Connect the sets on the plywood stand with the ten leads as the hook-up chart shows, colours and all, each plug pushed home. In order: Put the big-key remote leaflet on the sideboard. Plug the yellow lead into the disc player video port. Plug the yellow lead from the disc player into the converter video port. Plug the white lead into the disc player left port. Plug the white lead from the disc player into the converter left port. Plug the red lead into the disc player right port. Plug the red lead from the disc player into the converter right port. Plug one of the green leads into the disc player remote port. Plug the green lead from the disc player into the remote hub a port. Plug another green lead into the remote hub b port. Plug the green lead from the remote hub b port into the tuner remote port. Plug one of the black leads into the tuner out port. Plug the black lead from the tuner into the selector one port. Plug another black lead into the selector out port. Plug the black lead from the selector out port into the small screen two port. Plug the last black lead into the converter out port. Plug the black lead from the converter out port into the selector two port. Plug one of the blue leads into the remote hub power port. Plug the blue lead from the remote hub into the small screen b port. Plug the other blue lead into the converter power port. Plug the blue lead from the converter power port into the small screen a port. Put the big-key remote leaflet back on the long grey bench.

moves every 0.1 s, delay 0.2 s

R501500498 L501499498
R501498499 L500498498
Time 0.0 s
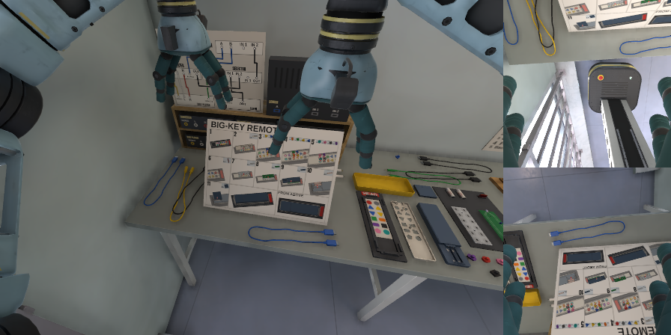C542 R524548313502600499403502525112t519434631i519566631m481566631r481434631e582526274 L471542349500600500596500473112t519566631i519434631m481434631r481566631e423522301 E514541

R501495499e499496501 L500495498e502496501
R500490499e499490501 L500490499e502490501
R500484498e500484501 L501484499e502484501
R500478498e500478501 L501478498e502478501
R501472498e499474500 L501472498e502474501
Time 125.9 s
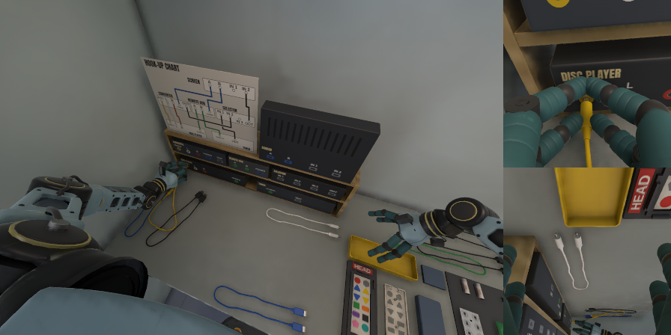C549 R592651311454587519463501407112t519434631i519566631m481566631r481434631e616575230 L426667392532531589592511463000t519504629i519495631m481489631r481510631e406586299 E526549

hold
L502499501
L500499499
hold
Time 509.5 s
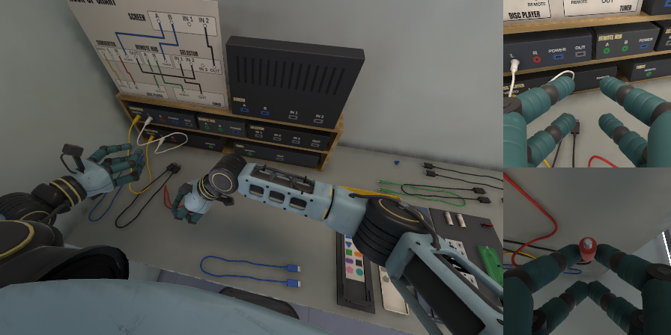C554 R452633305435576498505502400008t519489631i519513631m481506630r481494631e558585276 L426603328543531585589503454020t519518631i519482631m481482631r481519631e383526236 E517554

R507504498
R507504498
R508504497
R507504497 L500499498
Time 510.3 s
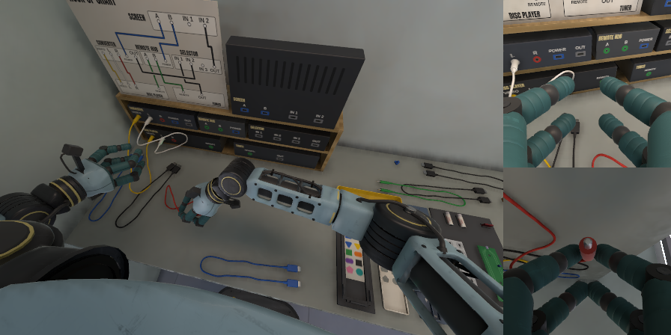C554 R456636304434575497506502400008t519489631i519513631m481506630r481494631e561587275 L426603327543531585589503454020t519518631i519482631m481482631r481519631e383526236 E517554

R507504498
R507504498
R507504498
R507504498
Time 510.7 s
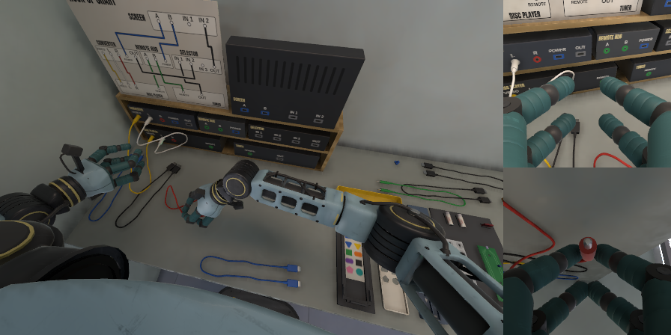C554 R458638304434575497507502400008t519489631i519513631m481506630r481494631e564588274 L426603327543531585589503454020t519518631i519482631m481482631r481519631e383526236 E517554

R507504498
R508504498
R508504498
R508503498
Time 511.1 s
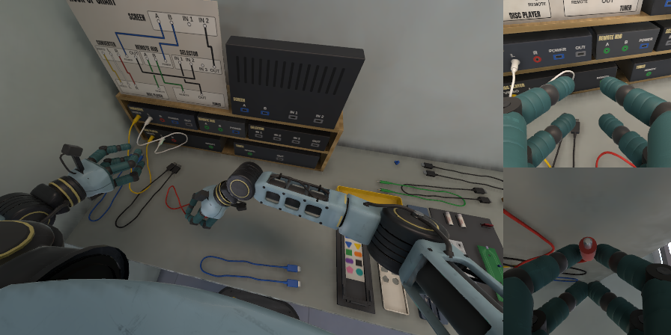C554 R460639303434575497507502400008t519489631i519513631m481506630r481494631e565589273 L426603327543531585589503454020t519518631i519482631m481482631r481519631e383526236 E517554

R507503499
R508503499500499500500
R508503499
R508503499
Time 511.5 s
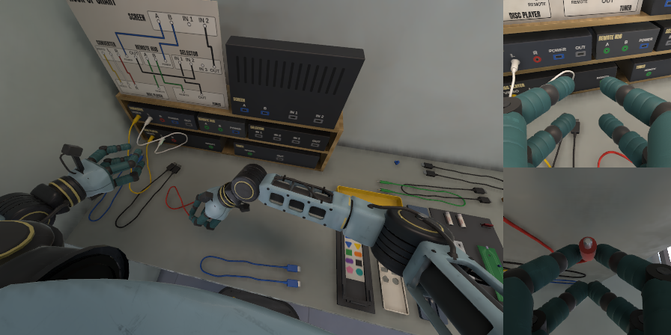C554 R462641303434575497507502400008t519489631i519513631m481506630r481494631e567589273 L426603327543531585589503454020t519518631i519482631m481482631r481519631e383526236 E517554

R508503499
R507503499
R507503498
R507503498
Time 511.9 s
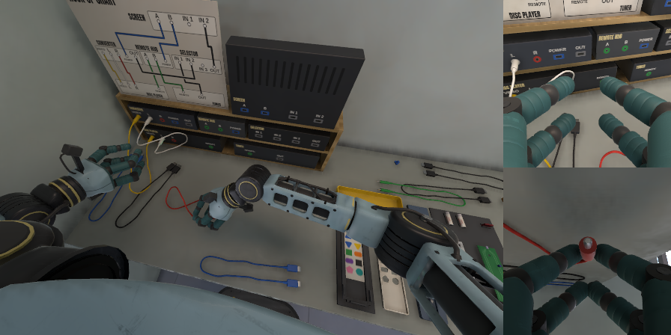C554 R464642303434575496507501400008t519489631i519513631m481506630r481494631e569590272 L426603327543531585589503454020t519518631i519482631m481482631r481519631e383526236 E517554

R508503498
R508503498
R508503499
R508503499
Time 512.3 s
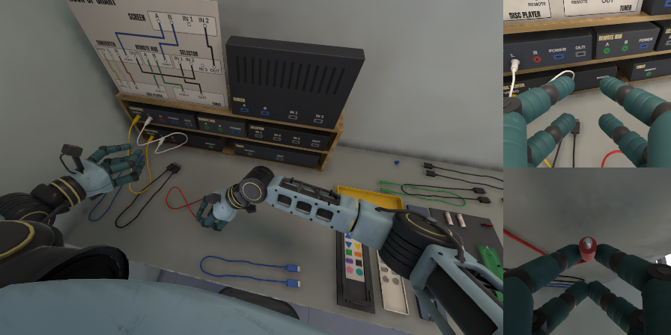C554 R466643303434575496507501400008t519489631i519513631m481506630r481494631e570590272 L426603327543531585589503454020t519518631i519482631m481482631r481519631e383526236 E517554

R508503499
R507503499
R507503499
R507504499
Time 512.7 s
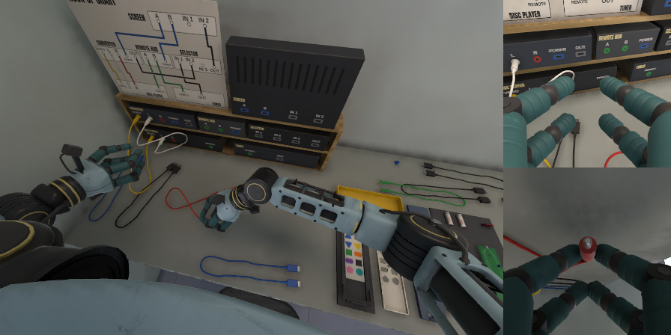C554 R469644303434575496507501400008t519489631i519513631m481506630r481494631e573591271 L426603327543531585589503454020t519518631i519482631m481482631r481519631e383526236 E517554

R506504499
R505505499
R505505499
R505505499
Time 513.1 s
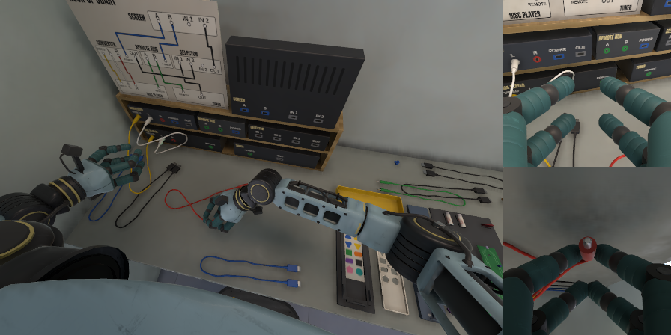C554 R471646303434575496507501400008t519489631i519513631m481506630r481494631e574591270 L426603327543531585589503454020t519518631i519482631m481482631r481519631e383526236 E517554

R505506499
R504506499
R504506499t500505498i501493498
hold
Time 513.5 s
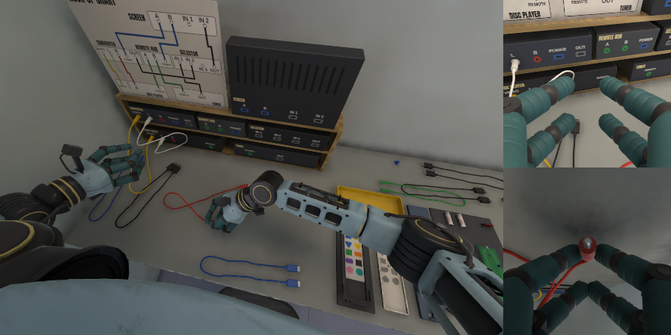C554 R472647303434575496508501400008t519489631i519513631m481506630r481494631e574592269 L426603327543531585589503454020t519518631i519482631m481482631r481519631e383526236 E517554

hold
hold
hold
Ri501492497
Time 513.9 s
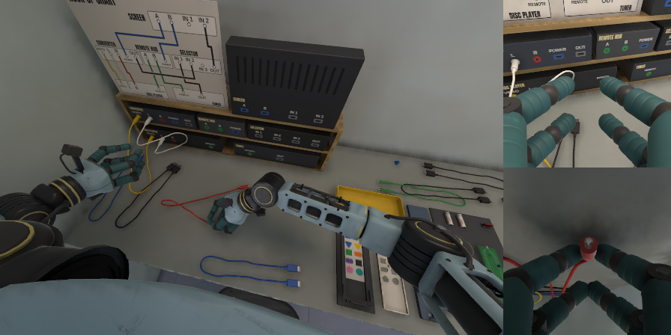C554 R473649303434575496507501400008t519489631i519513631m481506630r481494631e574592269 L426603327543531585589503454020t519518631i519482631m481482631r481519631e383526236 E517554

Rt500503499i501495498m500497498r500504498
Rt500501500i500499500m500499500r500501500
Rt500498500i500502500m500502500r500498500
Rt500496500i500504500m500504500r500496500
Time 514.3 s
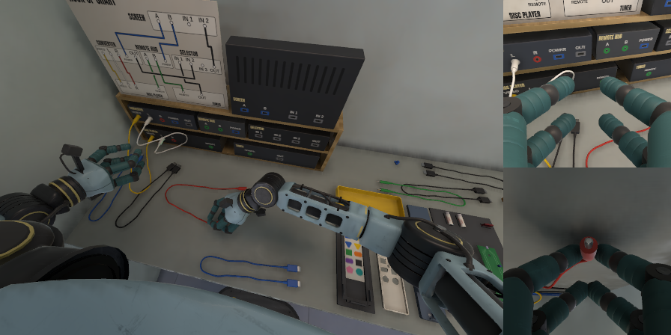C554 R473649303434575496507501400008t519489631i519513631m481507630r481494631e574592269 L426603327543531585589503454020t519518631i519482631m481482631r481519631e383526236 E517554

Rt500492500i500508500m500510500r500489500
Rt500492500m500511500r500488500
Rt500495500i500503499
hold
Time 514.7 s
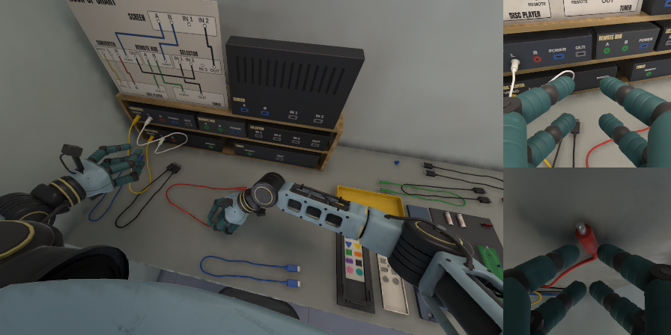C554 R473649303434575496507501400016t519485631i519517631m481511631r481490631e574592269 L426603327543531585589503454020t519518631i519482631m481482631r481519631e383526236 E517554

Ri500499500
hold
Rr500499500
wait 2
R503491499 L502500498
R506481499 L503501497
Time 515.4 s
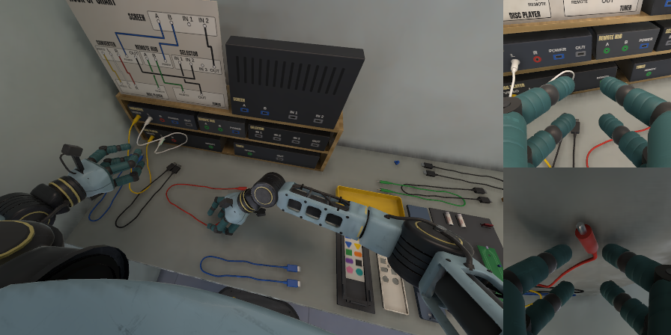C554 R473649303434575496507501400024t519480631i519520631m481520631r481480631e574592269 L426603327543531585589503454020t519518631i519482631m481482631r481519631e383526236 E517554

R511468499e516486505 L505502495
R515459500e520482506 L508504493500501500500
R521459501500502499500e524481504 L511507490500504500500
R526464501500503498500t500501500i500498499m500499500r500501500e526482501 L514509487500509500500
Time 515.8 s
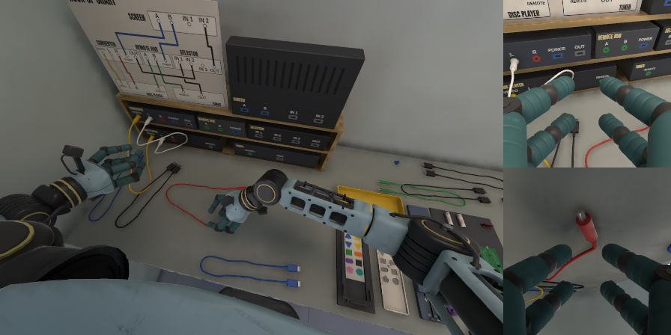C554 R475642303434575497507502400024t519480631i519520631m481520631r481480631e579589270 L427603327543531585589503454020t519518631i519482631m481482631r481519631e383527236 E517554

R533470503500504497500i500499500e528483497 L517512484500512500500
R539475506500505497500i500498500m500500501e530484494 L520514482500514500500
R546478507499505497500i500499500 L523517481500515500500
R552480507499505497500m500499500 L526519480500515500500
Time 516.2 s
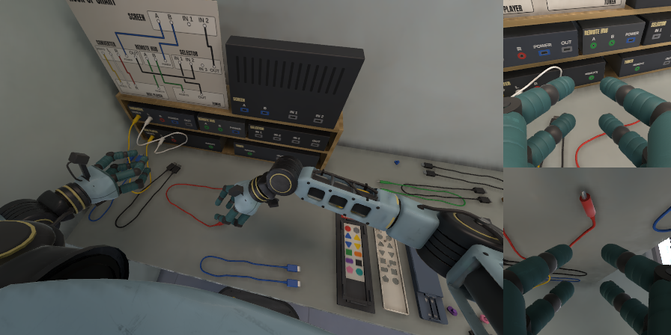C554 R483631305435576499503502400022t519481631i519519631m481519631r481481631e588583270 L431607323550531581584503446020t519518631i519482631m481482631r481519631e382527240 E517554

R556482508499505497500m500499500 L529521480500515500500
R558484509500505497500i500499500m500498500 L530522480500515500500
R558487511500505496500t500501500i500499500m500499500r500501500 L530523482500515500500
R557490512500505496500i500499500 L528523484500515500500
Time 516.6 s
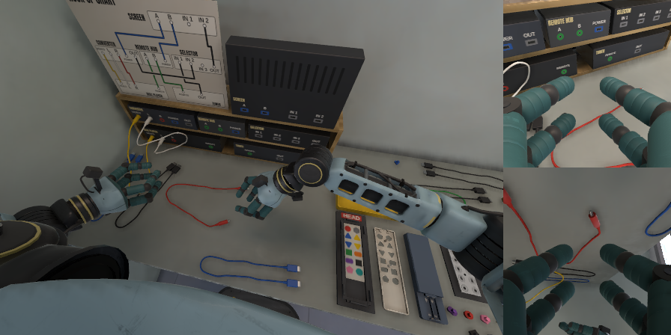C554 R497626307437578502498501400021t519481631i519518631m481519631r481481631e596580266 L438612317561531573576503435020t519518631i519482631m481482631r481519631e380529245 E517554

R556494511499505496500i500501500 L526523486500514500500
R554497511499505497500i500501500 L525522487499512500500
R553499509499504497500e520489481 L525521488499511501500
R553500508500504497500e519489482 L524519489500510501500
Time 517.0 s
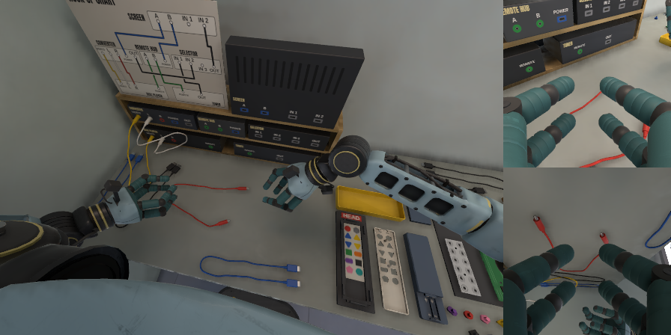C554 R515622311441580506492502400020t519482631i519518631m481518631r481482631e606576260 L447619312572530562565503424020t519518631i519482631m481482631r481519631e378536253 E517554

R552500507500503497500e517489482 L524518490500509501500
R551500507499503497500 L524518490500508500500
R552500509499503497500 L523518491500508500500
R553500509499504497500 L522519491500508500500
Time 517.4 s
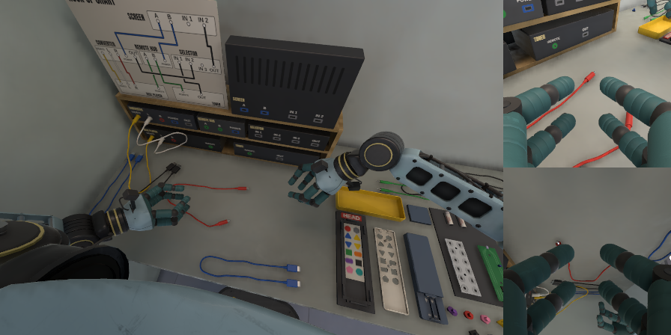C554 R534622315444582508487502401021t519482631i519518631m481518631r481482631e613572252 L455627308579531553554503416020t519518631i519482631m481482631r481519631e378544262 E517554

R553501511500504497500 L521519492500509500500
R552503511500504497500 L520518492500509501500
R552504510500503497500 L520518493500509501500
R552505509500503497500 L520518493500508501500
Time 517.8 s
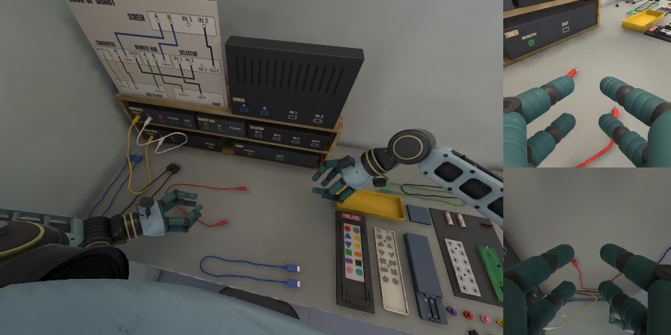C554 R548622318446584510484501401021t519482631i519518631m481518631r481482631e616570248 L462632306583530546548503412020t519518631i519482631m481482631r481519631e378550267 E517554

R554506508500504497500 L519519493500508500500
R553506508500504497500e504495495 L519519493499508500500
R547506507e503495498 L516517495499507500500
R537506505500502498500 L513514496500506501500
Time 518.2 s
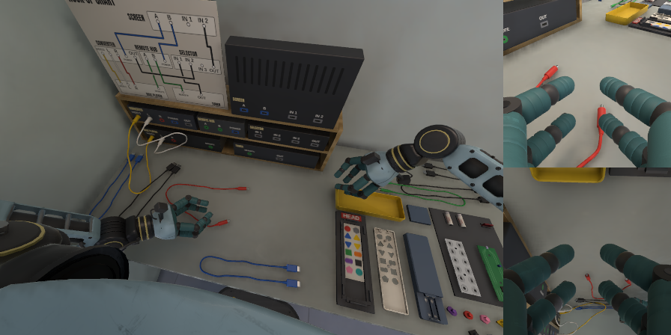C554 R565624321449585511481501402021t519482631i519518631m481518631r481482631e618570245 L468638304587530538539503408020t519518631i519482631m481482631r481519631e380556272 E517554

R523504502 L508509497
hold
R504500499500501499500
R501500499 L500500499500500500500
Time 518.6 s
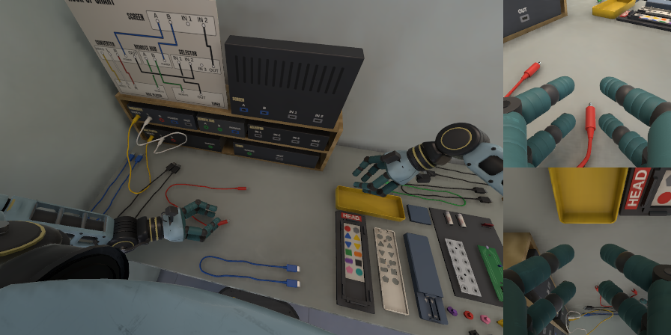C554 R578626324451586512478501403021t519482631i519518631m481518631r481482631e618568244 L472643303590531532532503405020t519518631i519482631m481482631r481519631e382561276 E517554

hold
hold
hold
hold
R499499500
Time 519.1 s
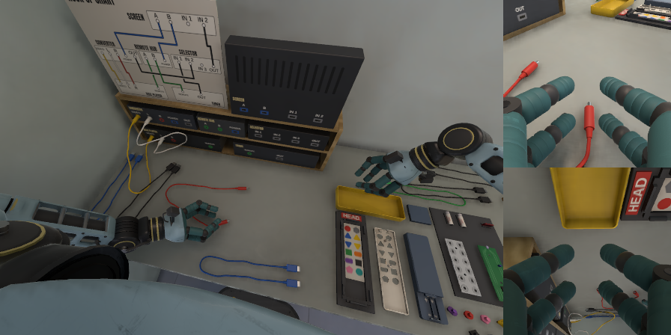C554 R579626324452587513477502403021t519482631i519518631m481518631r481482631e619568244 L472643303590531532532503405020t519518631i519482631m481482631r481519631e382561277 E517554

hold
hold
R499500499
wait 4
L501501499
L503502499t500499500i500501500m500501500r500499500
L504504499t500500501
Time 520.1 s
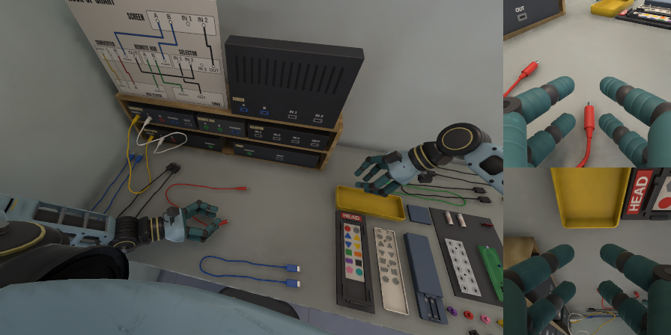C554 R579626324452587513477502403021t519482631i519518631m481518631r481482631e618568244 L472643303590531532532503405020t519518631i519482631m481482631r481519631e382561277 E517554

L505504499t500500501
L504505499t500501500
L504506499t500500499
L505507499500501500500i500499500
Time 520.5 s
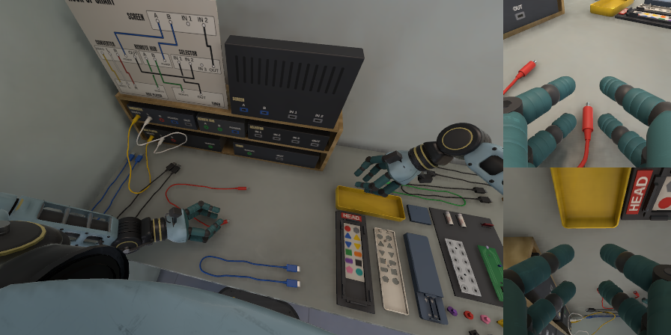C554 R579626324452587513477502403021t519482631i519518631m481518631r481482631e618568244 L474645302590531532532503405019t519518632i519483631m481483631r481518631e383563278 E517554

L504507499
L503508499
L501507499
L501507499
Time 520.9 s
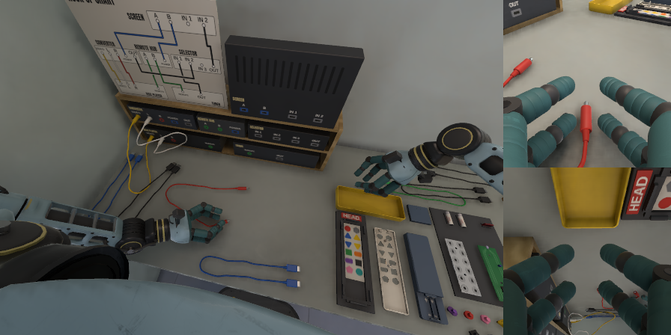C554 R579626324452587513477502403021t519482631i519518631m481518631r481482631e618568244 L475647302590531531532503405019t519518631i519482631m481483631r481518631e384565279 E517554

L500505499
hold
hold
hold
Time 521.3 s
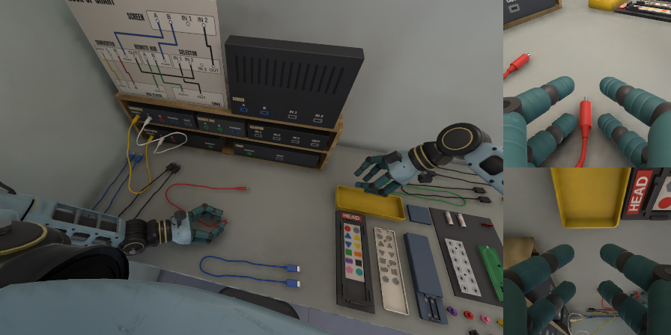C554 R579626324452587513477502403021t519482631i519518631m481518631r481482631e618568244 L475649302590531531531503405020t519518631i519482631m481483631r481518631e385567280 E517554

hold
L500500500
L501500500t500499500i500502500m500502500r500498500
Lt500496500i500505500m500504500r500496500
L501500500m500504500r500496500
Lt500496500i500505500m500504500r500496500
Lt500496500i500505500m500504500r500496500
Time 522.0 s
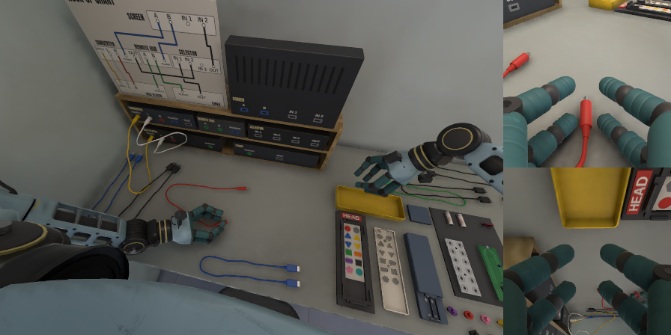C554 R579626324452587513477502403021t519482631i519518631m481518631r481482631e618568244 L476649303590531531532503405017t519516631i519483631m481484631r481516631e385567280 E517554

Lt500496500i500505500m500504500r500495500
Lt500496500i500505500m500502500r500495500
Lt500496500i500505500m500499500r500501500
Lt500496500i500505500r500501499
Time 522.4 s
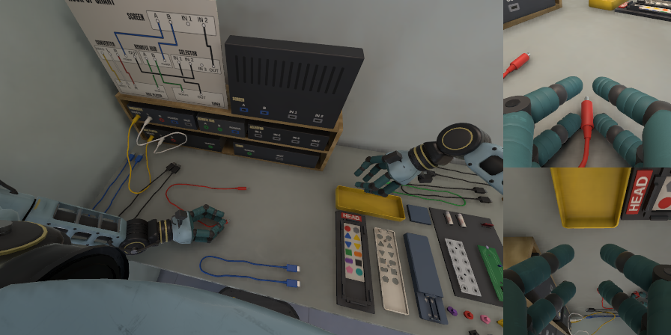C554 R579626324452587513477502403021t519482631i519518631m481518631r481482631e618568245 L476649303590531531531503405006t519511631i519489631m481487631r481513631e385567280 E517554

Lt500496500
Lt500500499i500502499m500503499r500497499
Lt500497498i500506496m500508497r500491497
Lt500496498i500508496m500509497r500490497
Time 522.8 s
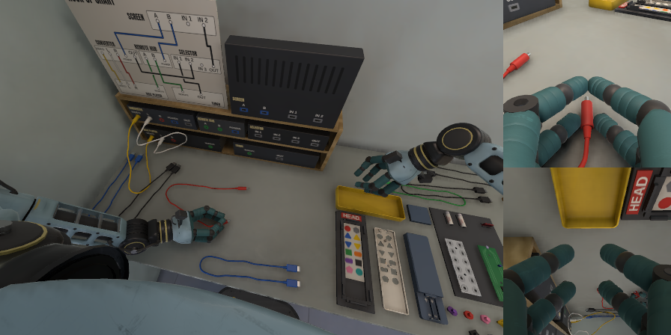C554 R579626324452587513477502403021t519482631i519518631m481518631r481482631e618568244 L476649303590531531532503405000t519507631i519493632m481487631r481514631e385567280 E517554

L500501499m500509497
hold
hold
L500494499
L500488500500499500500
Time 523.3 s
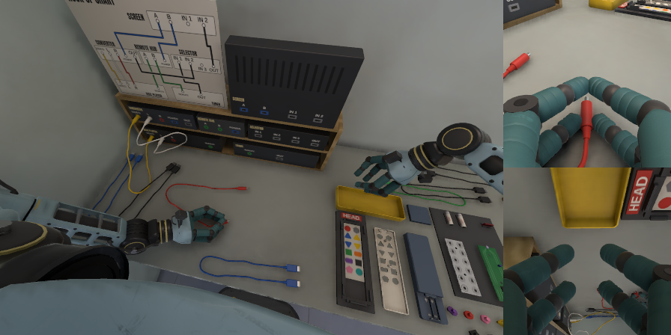C554 R579626324452587513477502403021t519482631i519518631m481518631r481482631e618568245 L476649303590531531532503405000t519507630i519495630m481488631r481512631e385567280 E517554

L498483501501496500500
R500499499 L496482503502493500500
L491484508502490500500
L486486515503488500500
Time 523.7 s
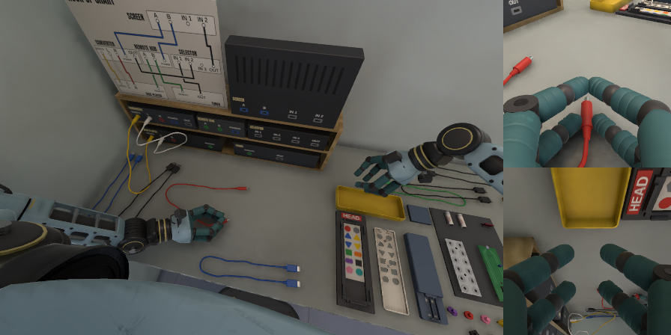C555 R579626324452587513477502403021t519482631i519518631m481518631r481482631e618568244 L475646303589531533534503406000t519507630i519495630m481488631r481512631e383564278 E517554

L480487521503487500500
L475489525503487501500
L472490528503487501500
L470492530503487501500
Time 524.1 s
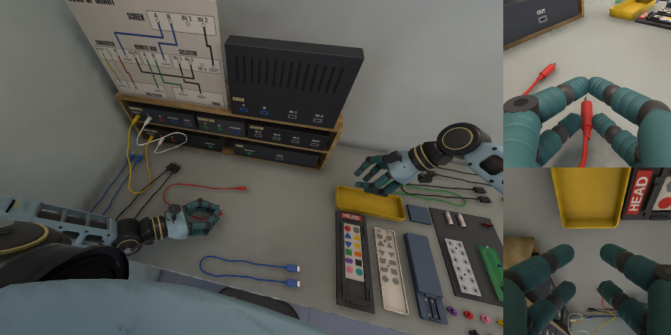C554 R579626324452587513477502403021t519482631i519518631m481518631r481482631e618568245 L471642308584530545545506411000t519507630i519495630m481488631r481512631e382560275 E517554

L469494531503487501500
L470495532504486501500
L472496531504486501500
L474498529503486501500
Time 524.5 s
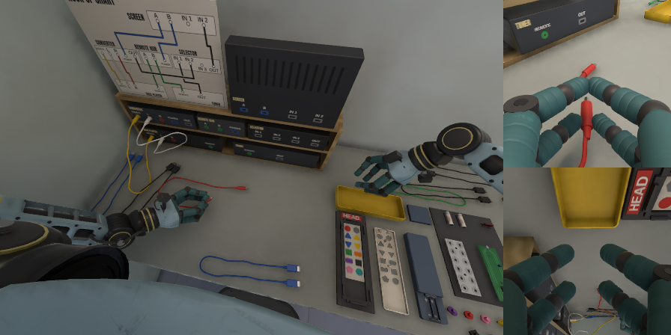C554 R579626324452587513477502403021t519482631i519518631m481518631r481482631e618568245 L463640317578530555556508417000t519507630i519495630m481488631r481512631e381558274 E517554

L475499527503486502500
L475500526503486502500
L475501527503486503500
L475502527502485503500
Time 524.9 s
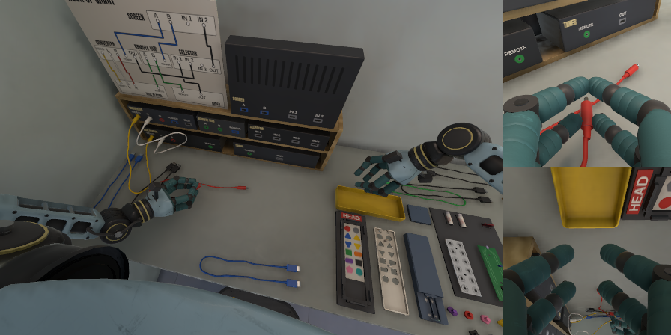C554 R579626324452587513477502403021t519482631i519518631m481518631r481482631e618568244 L453639329567529569569512428000t519507630i519495630m481488631r481512631e380556273 E517554

L475503527502485503500
L476504527502485503500
L476504526502485503500
L477505526502486503500
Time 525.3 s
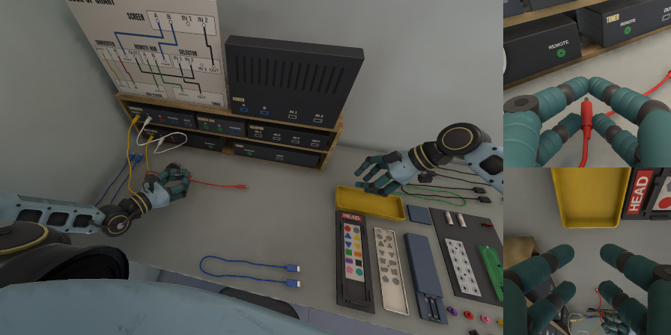C554 R579626324452587513477502403021t519482631i519518631m481518631r481482631e619568244 L445640338554529579579516440000t519507630i519495630m481488631r481512631e381557274 E517554

L479506525502487503500
L481508523502489503500r500491497
L484511518
L488512513501496501500
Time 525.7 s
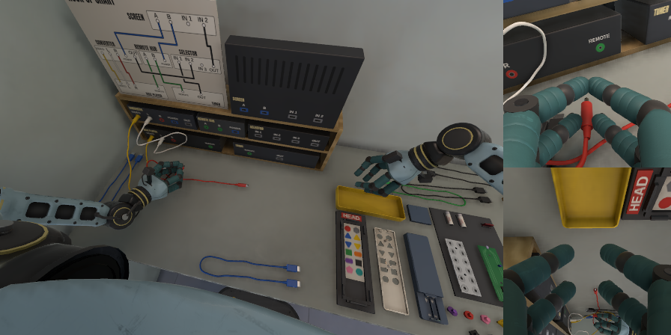C554 R579626324452587513477502403021t519482631i519518631m481518631r481482631e619568244 L437642347541529587586520453000t519507630i519495630m481488631r481512631e382560276 E517554

L493509508
hold
hold
hold
